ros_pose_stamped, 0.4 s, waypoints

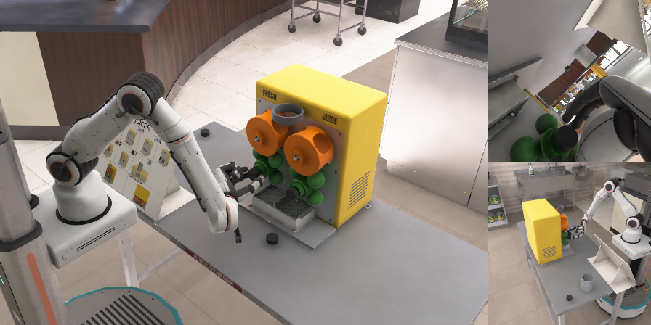R 527 -290 168, 100 -1 -1, 1 98 -22, 58, tips 21 27 176, 34 106 178, 9 106 178, -14 57 88, -30 55 80. Base. Camera -469 -1208 1135, 60 57 -56, 69 -73 -1
pose: {position: {x: 0.5274, y: -0.2900, z: 0.1681}, orientation: {x: -0.075, y: 0.705, z: -0.081, w: 0.700}}
gripper: {position: 0.0576}
thumb: {thumb_x: 0.0213, thumb_y: 0.0268, thumb_z: 0.1762}
index: {index_x: 0.0337, index_y: 0.1058, index_z: 0.1781}
middle: {middle_x: 0.0087, middle_y: 0.1057, middle_z: 0.1779}
ring: {ring_x: -0.0140, ring_y: 0.0573, ring_z: 0.0883}
little: {little_x: -0.0301, little_y: 0.0548, little_z: 0.0798}
base: {forward: 0.0000, left: 0.0000, turn_left: 0.000}

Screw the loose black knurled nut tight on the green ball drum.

pose: {position: {x: 0.5252, y: -0.3041, z: 0.1927}, orientation: {x: -0.075, y: 0.705, z: -0.081, w: 0.701}}
gripper: {position: 0.0575}
thumb: {thumb_x: 0.0214, thumb_y: 0.0269, thumb_z: 0.1763}
index: {index_x: 0.0337, index_y: 0.1062, index_z: 0.1778}
middle: {middle_x: 0.0087, middle_y: 0.1063, middle_z: 0.1779}
ring: {ring_x: -0.0140, ring_y: 0.0572, ring_z: 0.0937}
little: {little_x: -0.0301, little_y: 0.0551, little_z: 0.0837}
